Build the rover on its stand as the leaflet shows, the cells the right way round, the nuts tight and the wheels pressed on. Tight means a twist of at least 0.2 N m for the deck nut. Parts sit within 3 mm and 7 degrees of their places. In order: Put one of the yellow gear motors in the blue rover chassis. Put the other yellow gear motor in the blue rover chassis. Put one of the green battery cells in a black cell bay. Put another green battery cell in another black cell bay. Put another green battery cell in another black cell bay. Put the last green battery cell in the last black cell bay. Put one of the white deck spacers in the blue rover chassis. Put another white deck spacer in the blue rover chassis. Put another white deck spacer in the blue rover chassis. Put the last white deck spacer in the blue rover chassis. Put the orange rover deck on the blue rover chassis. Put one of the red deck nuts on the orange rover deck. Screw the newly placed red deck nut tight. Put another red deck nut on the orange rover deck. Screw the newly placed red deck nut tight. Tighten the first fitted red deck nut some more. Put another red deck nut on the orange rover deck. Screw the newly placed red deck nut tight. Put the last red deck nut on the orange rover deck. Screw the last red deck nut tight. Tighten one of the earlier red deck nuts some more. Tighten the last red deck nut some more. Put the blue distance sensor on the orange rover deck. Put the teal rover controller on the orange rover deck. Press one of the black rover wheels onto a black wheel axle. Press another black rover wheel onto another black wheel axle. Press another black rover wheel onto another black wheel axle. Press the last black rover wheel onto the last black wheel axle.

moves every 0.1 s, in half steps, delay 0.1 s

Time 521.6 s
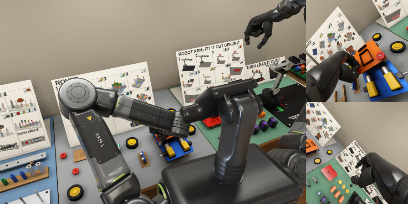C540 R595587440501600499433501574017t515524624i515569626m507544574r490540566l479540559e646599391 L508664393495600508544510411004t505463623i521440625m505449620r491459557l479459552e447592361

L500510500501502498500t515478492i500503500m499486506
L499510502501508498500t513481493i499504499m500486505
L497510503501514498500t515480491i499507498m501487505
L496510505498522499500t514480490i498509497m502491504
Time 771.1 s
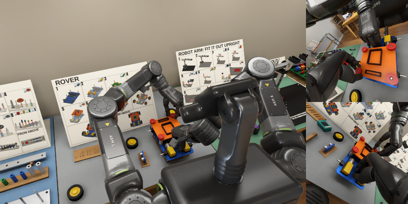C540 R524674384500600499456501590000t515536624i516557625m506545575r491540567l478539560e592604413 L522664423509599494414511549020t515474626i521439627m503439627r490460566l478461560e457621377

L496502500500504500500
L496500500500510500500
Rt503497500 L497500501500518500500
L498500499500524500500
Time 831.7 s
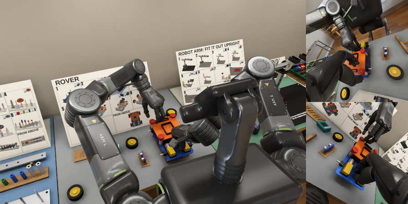C540 R524674384500600500456500590000t514535624i516557626m506544574r491540567l479539560e592603413 L499660414503600497423505564039t515479624i521425626m504425625r489457556l478458551e446606368

Ri500503500
hold
Rt501499500
hold
Ri499501500
Lt500501500i500507500m500506501
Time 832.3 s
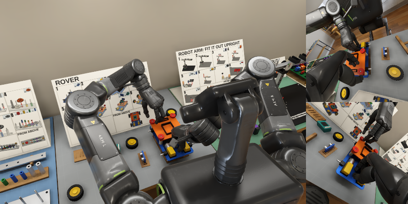C540 R524674384500600499456501590000t515536624i516558625m506544574r491540567l479539560e592603413 L499660414504600497423505564039t515479624i521425626m504425625r489457556l478458551e445608367

hold
Rt502499501 Li500507500m500506500
Ri500501501 Lm500504500
Ri500500501 Li500502500
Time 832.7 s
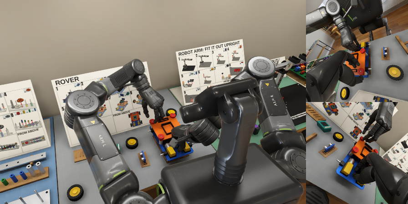C540 R524674384500600499456501590000t514536624i516558625m506544574r491540567l479539560e592603413 L499660414504600497423505564033t515480624i521433626m504431626r489457556l478458551e445608367

Lm500502500
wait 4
L499500497
Rt503499500 L499502497
L500508496e491518501
L500510496
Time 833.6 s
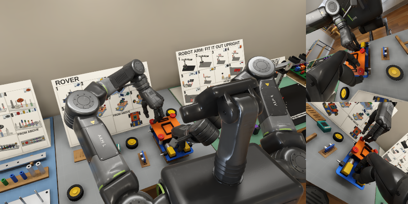C540 R524674384500600499456501590000t515536624i516557626m506544574r491540567l479539560e592603413 L498660414504600497423505564031t515480624i521434626m504434626r489457556l478458551e445608367

Rt503500500 L500512496
L499508497e492518499
Ri499502500 L501510496
Rt503501500 L499508497e495520502
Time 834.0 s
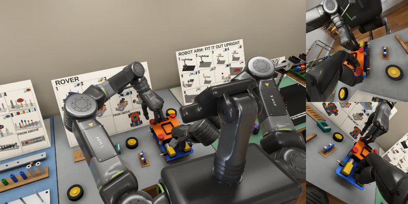C540 R524674385500600499456500590000t515535624i516557626m506544574r491540567l479539560e592603413 L498663413504600497423505564031t515480624i521434626m504434626r489457556l478458551e443611367

Ri499502500 L501506498
hold
hold
hold
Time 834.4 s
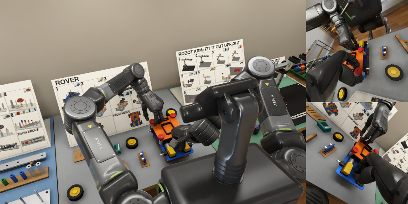C540 R524674384500600499456501590000t515536624i516558625m506544574r491540567l479539560e592603413 L498664413504600497423505564031t515480624i521434626m504434626r489457556l478458551e443614368

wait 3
Rt504501501 Lt500488500i500505500m500506500
hold
Lt500488500i500506500m500506500
Lt500488499
L501500498t500485498m500506498
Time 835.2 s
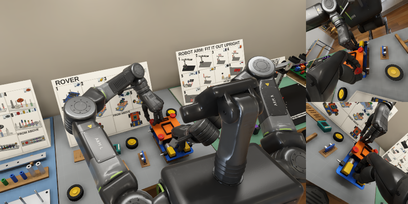C540 R524674384500600499456501590000t515537625i516558625m506544574r491540567l479539560e592603413 L498664413504600497423505564020t515473625i521439626m504438626r489457556l478458551e443614368

Lt500481496i499502499m500508497
Lt499480495m501510496
hold
Ri500500501 Lt498480494i500504498
Rt504499500 Li500506498
hold
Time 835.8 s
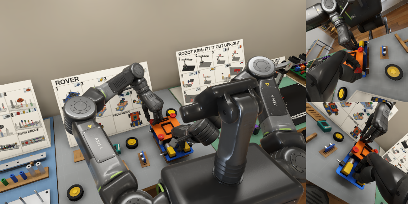C540 R524674384500600499456501590000t515537625i516558626m506544574r491540567l479539560e592603413 L498664413504600497423505564017t514471626i521439626m504438627r489457556l478458551e443614368

Ri500501500
hold
L501500498500508500500
L500500500500520500500
L500502500500530500500
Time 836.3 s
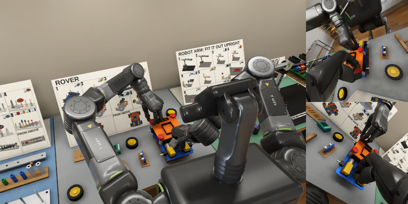C540 R524674384500600499456501590000t515536624i516557626m506544574r491540567l479539560e592603413 L498664413504600497424505565017t514470626i521439625m504438627r489457556l478458551e443614368

L502500501500534500500t502494498i500502500
L502500501500536500500t503491497i500503500
L502500501500536500500t503490496i500505499
L500500500500528500500t500486495i499507498m500507497
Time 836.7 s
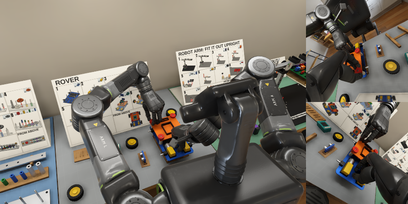C540 R524674384500600499456500590000t516536624i516557626m506544574r491540567l479539560e592603413 L498664414503600496439505579018t516471626i521439626m504439626r489457556l478458551e448615371

Ri499502500 Lt497482494i499508498
L498500499t495478493i499509497m500505498
Rt502500500
Rt502500500
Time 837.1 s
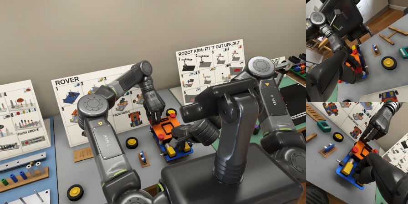C540 R524674384500600499456501590000t516536624i516557625m506544574r491540567l479539560e592603413 L498664414503600496450505586017t516470625i521439626m504439626r489457556l478458551e451616373

L501500498499506502500
L500500500502540501500e533494515
L502500501504576501500
L502500501506598502500e567464520
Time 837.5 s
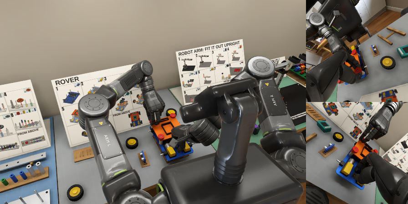C540 R524674384500600499456501590000t516536624i516558625m506544574r491540567l479539560e592603413 L497664414502600496457505590017t513470624i521439626m503437627r489457556l478458551e453616374

L503502499506596502500e564446512
Rt501500501 L501500498504566501500t502495500i500502499
Ri499501501 L501500498500530500500t502492500i500504499m500506498
Lt501488498i500505498m500504498
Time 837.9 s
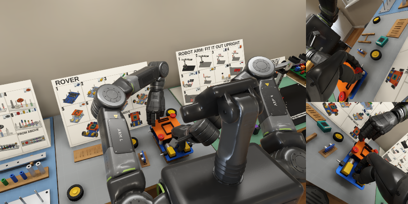C540 R524674384500600499456501590000t516536624i516558625m506544574r491540567l479539560e592603413 L497664414500600499514501599017t516470625i521439626m503438626r489457556l478458551e464608377

Lt498483497i500507498
Lt497479494i500509497
Lt495509499i500501499m500496500
Lt497508499i499498500m500495501
Rt500499500 Lt498509499i499496500m500495501
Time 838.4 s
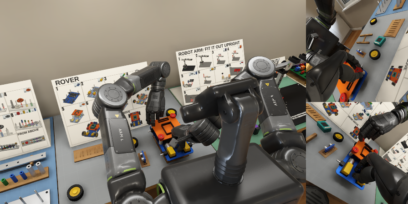C540 R524674384500600499456501590000t516537625i516557626m506544574r491540567l479539560e592603413 L497664414500600498516502599017t516470626i522439626m503437626r489457556l478458551e464608377

Lt501513499i498494500m500498500
Li499496500m500502499
Ri499502500 Lt501504500i500499500m501502499
Lt500498500i501501500
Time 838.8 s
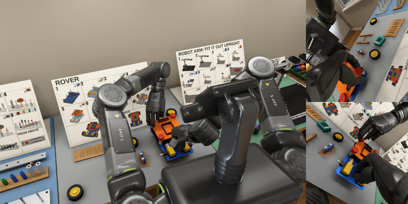C540 R524674384500600499456501590000t516536625i516557626m506544574r491540567l479539560e592603413 L497664414500600498517502599036t515484625i520433625m503433626r489457556l477458551e464608377

Lt500496500m501500500
Lt500496500
Rt499499500i499502501 Lm500499500
hold
Rt499498500
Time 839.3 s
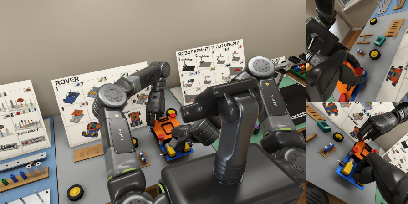C540 R524674384499600499456500590000t516536624i516557625m506544574r491540567l479539560e592603413 L497664414500600498517502599032t515480625i521434625m504434626r489457556l478458551e464608377

Rt499499500
hold
L499498497500494500500e501492498
L500498496500488500500
L501496496500478500500
Ri499504501 L499496497500470500500
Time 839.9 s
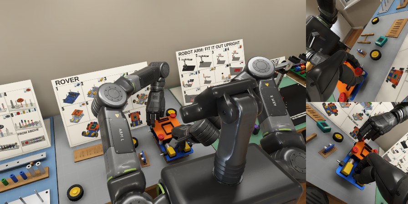C540 R524674385499600500456500590000t516536624i516557625m506544574r491540567l479539560e592603413 L497664414500600498511502599031t515480625i521434625m504434626r489457556l478458551e464607377

L499498497498458499500
Rt498500501 L499498497498452499500
L500498496498450499500e474498490
L501498496498450499500
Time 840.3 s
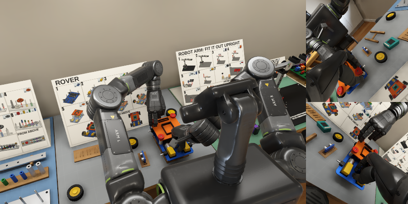C540 R524674384499600500456500590000t516536624i516557626m506544574r491540567l479539560e592603413 L497664413500600497483503599031t515480625i521434625m504434626r489457556l478458551e460609376

Rt498499500 L501498496498448499500
L501498498498448499500e457514483
Rt498498500 L500498500498450499500
Ri499504500 L500500500501450498500
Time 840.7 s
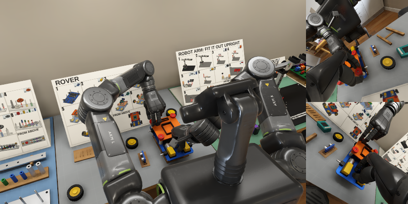C540 R524674384500600499456500590000t515537624i516557626m506544574r491540567l479539560e592603413 L498664413501600496450504587031t515480625i521434625m504434626r489457556l478458551e454609373

L503500499501454498500e457510479
L501498498501462498500
L501500498498472499500e471520487
Rt498497500 L498498499498480499500
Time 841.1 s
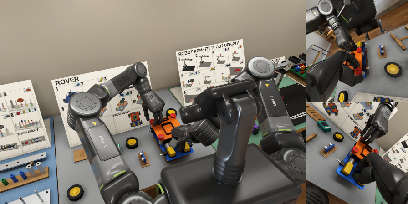C540 R524674384500600499456501590000t515537624i516559625m506544574r491540567l479539560e592603413 L498664413503600497428504569031t515480625i521434625m504434626r489457556l478458551e446611369

Ri499502501
L500500500501496498500
hold
hold
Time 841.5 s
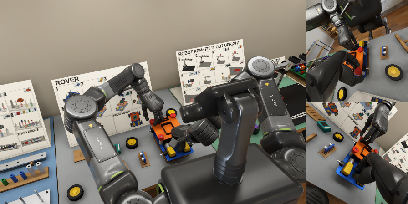C540 R524674384500600499456501590000t515536624i516557625m506544574r491540567l479539560e592603413 L498664414504600497423505564031t515480625i521434625m504434626r489457556l478458551e443613368

Rt497498501i499503502
hold
Rt498499501
Rt498499501 Lt500487500i500505500m500506500
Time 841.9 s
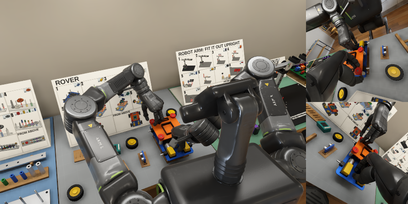C540 R524674384499600500456500590000t515536624i516556626m506544574r491540567l479539560e592603413 L498664413504600497423505564031t515480625i521434625m504434626r489457556l478458551e443613368

Ri499505501
Lt500488500i500505500m500506500
Lt500491499i500503500m500505499
Lt500486497i500505499m501507497
Lt500483496i500506499m501509496
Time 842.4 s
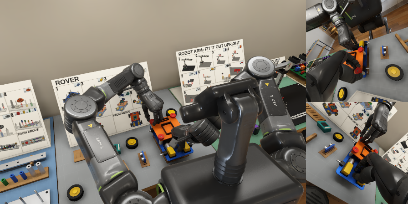C540 R524674384500600499456500590000t515537625i516557626m506544574r491540567l479539560e592603413 L498664414504600497423505564018t515471626i521439626m504438626r489457556l478458551e443613368

Lt499481495i500508498m501510496
Ri499505500 Lt499480495i499508498m500510496
Lt498479495i499509497
hold
Rt499496500
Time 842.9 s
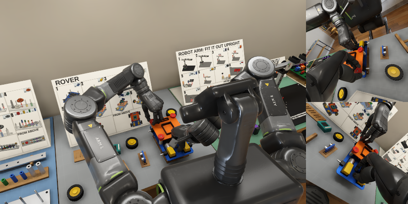C540 R524674384500600499456501590000t514538624i516559625m506544574r491540567l479539560e592603413 L498664413504600497423505564016t514470626i521440626m503438626r489457556l478458551e443613368

hold
Ri499502501
L503500499500506500500
Rt500497501 L502500501501538503500
L501502503503576503500
L501502503503600503500e578508547
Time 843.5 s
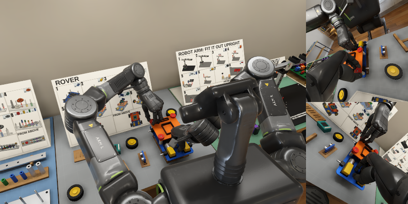C540 R524674384500600499456501590000t514536624i516557625m506544574r491540567l479539560e592603413 L498664413504600497428505570016t514470626i521440626m503438626r489457556l478458551e445613369

L501502503502604501500
L500502500502604501500t497496497i500501499m501503498e573476526
L500502500502600501500t493499497m502504498e568454513
Ri499504502 L501500498501566503500t488501496i500503498
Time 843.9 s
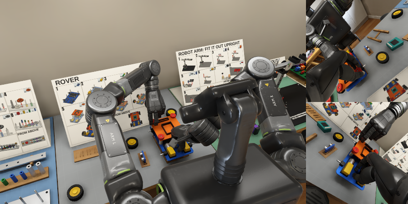C540 R524674384500600499456501590000t514536624i516557625m506544574r491540567l479539560e592603413 L497664414501600498487502599015t520468626i521439626m503438626r489457556l478458551e459613376

Rt501498502 L503500497499532502500t485496495i499503499
L503498499500508500500t486489495
Rt501498501 Lt488483494i499503500
hold
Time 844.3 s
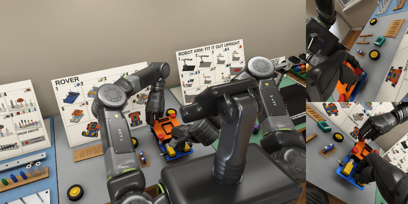C540 R524674384499600499456500590000t514536625i516557626m506544574r491540567l479539560e592603413 L497665414499600498516502599018t514472624i521441625m505438626r489457556l478458551e464608377

hold
hold
Lt503508500i500495500m500498500
Lt506514500i499495500m500497500
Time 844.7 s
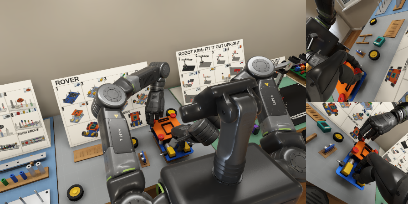C540 R524674384500600499456501590000t515536625i516556626m506543574r491540567l478539560e592603413 L496665414499600498516502599017t513470624i520441625m505437626r490457556l477458551e464608377

Ri498506500 Lt508515500m500496500
Lt504513500i500495500m500498500
Rt502497500 Lt498502500i501497500
Lt496496500m499501499
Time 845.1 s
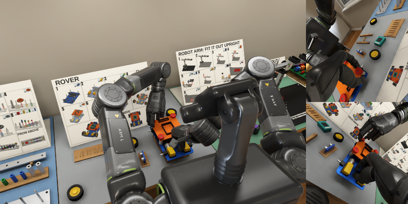C540 R524674384500600499456501590000t515537624i516559625m506544574r491540567l479539560e592603413 L497664414500600499517502599037t520486624i520435625m505433626r489457556l478458551e464608377

Lt496494500i501500500
hold
Lt499498501
Rt502497502i499504502
hold
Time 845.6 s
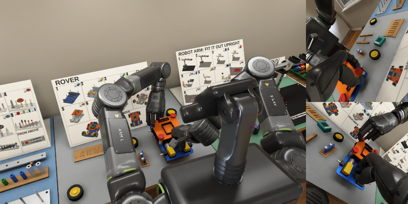C540 R524674384500600499456501590000t515536624i516558625m506544574r491540567l479539560e592603413 L497664414500600498517502599032t515481624i521434625m504434625r489457556l478458551e464608377

hold
Rt502497501i499504501
L498498499500496500500
L499498497500490500500
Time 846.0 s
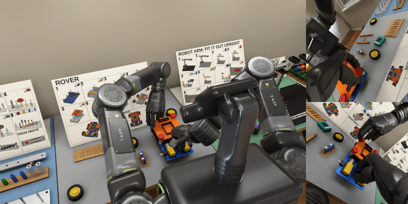C540 R524674384499600499456500590000t515537624i516558626m506544574r491540567l479539560e592603413 L497664414500600498517502599031t515480625i521434625m504434625r489457556l478458551e464608377

L499498497500482500500e494496498
L501498498500474500500
L500498500498464499500
L501494498498456499500
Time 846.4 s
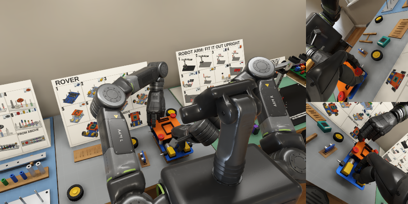C540 R524674384499600499456501590000t515536624i516557626m506544574r491540567l479539560e592603413 L497664414500600498503502600031t515480625i521434625m504434625r489457556l478458551e463608377

L501498496498450499500e476500491
L501498496498448499500
Rt503496501 L501498498498448499500
L501502498498450499500
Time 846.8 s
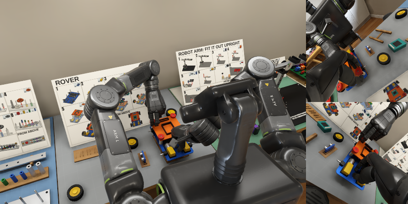C540 R524674384500600499456501590000t515537624i516558626m506544574r491540567l479539560e592603413 L498664413501600497470503595031t515480625i521434625m504434625r489457556l478458551e459608375

L503500499500450500500e457514483
L503500499499450497500
L503498499499452497500
L500498500499456497500e460512480
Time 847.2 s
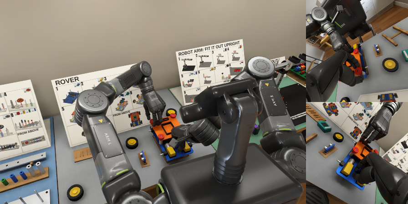C540 R524674384500600499456501590000t515536624i516557625m506544574r491540567l479539560e592603413 L499664413502600497443504582031t515480625i521434625m504434625r489457556l478458551e451610372

L500498500500466500500
L498498499500476500500e473518487
L500498500500486500500
hold
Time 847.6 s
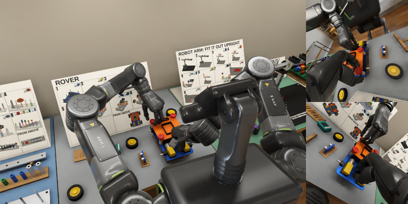C540 R524674384500600499456500590000t515536624i516557626m506544574r491540567l479539560e592603413 L499664414503600497424505565031t515480625i521434625m504434625r489457556l478458551e444612369

hold
hold
Rt503497501 Lt499487500i500505500m500505500
hold
Lt500488499i500505500m500505500
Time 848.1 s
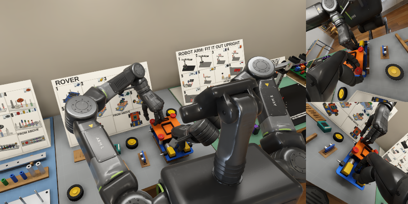C540 R524674384500600499456501590000t515536624i516557625m506544574r491540567l479539560e592603413 L499664414504600497423505564028t515478625i521435625m504435625r489457556l478458551e443613368

Lt501491499i500504500m500504500
Lt501486498i500505500m501506500
Lt502481496
Lt501481495i500507498m501507498
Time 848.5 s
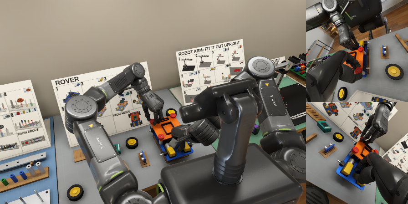C540 R524674384500600499456501590000t515536624i516557625m506544574r491540567l479539560e592603413 L498664414504600497423505564018t515471626i521438626m504438627r489457556l478458551e443613368

Lt501480495i500509497m500509496
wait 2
L501500498500508500500
Rt504497501 L501500498500516500500
L501500498500520500500
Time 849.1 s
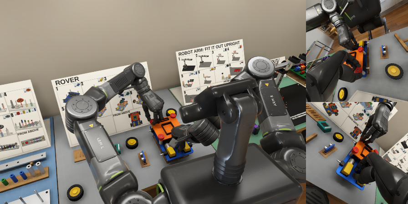C540 R524674384500600499456501590000t515536624i516557625m506544574r491540567l479539560e592603413 L498664414503600497425505566017t514471626i522439626m504439627r489457556l478458551e444613368

L501500498500520500500
L501500498500520500500
L501502498500520500500
L499502497500520500500
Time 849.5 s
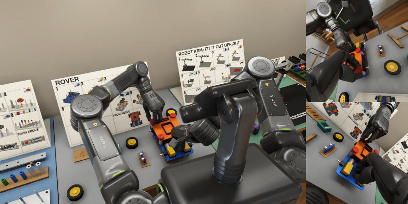C540 R524674384500600499456501590000t515536624i516557625m506544574r491540567l479539560e592603413 L498664414503600497435505576016t516470626i522439626m503439626r489457556l478458551e447614371

L499502497500522500500
L499500497498522499500
Ri499505501 L499500497498522499500e520498510
L499502497500522500500
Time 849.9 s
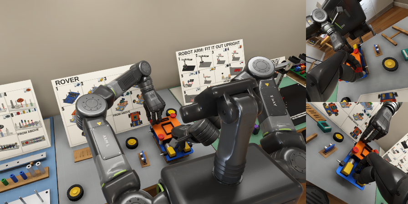C540 R524674384500600499456501590000t515536624i516557625m506544574r491540567l479539560e592603413 L498664414503600496446505584016t518470626i522439626m503440626r489457556l478458551e450615373

L499502497500520500500
L499502497500514500500t494493497i498503499
Lt490494496i498504498
Lt486495495i498504498
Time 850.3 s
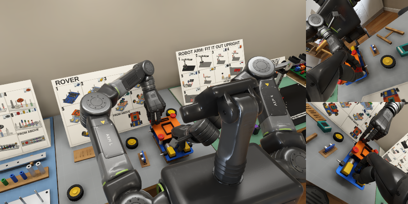C540 R524674384500600499456501590000t515537624i516558625m506544574r491540567l479539560e592603413 L498664414503600496456505590016t519470626i521439626m503440626r489457556l478458551e453615374

Lt486490494i498505498m501506498
Lt488484493i499506498m501505498
Lt492478493i500506499m501504498
hold
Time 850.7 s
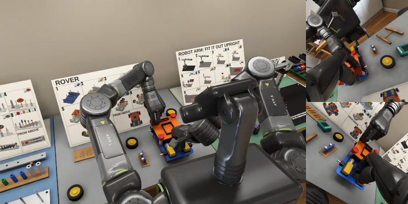C540 R524674384500600499456501590000t515537624i516558625m506544574r491540567l479539560e592603413 L498664414503600496456505590017t505471623i520440625m504439626r489457556l478458551e453615374

Lt515495502i502502500m501504498
Lt517497503i502504499m501504498
Lt518497503i502505499m501503499
Lt519492500i500506498
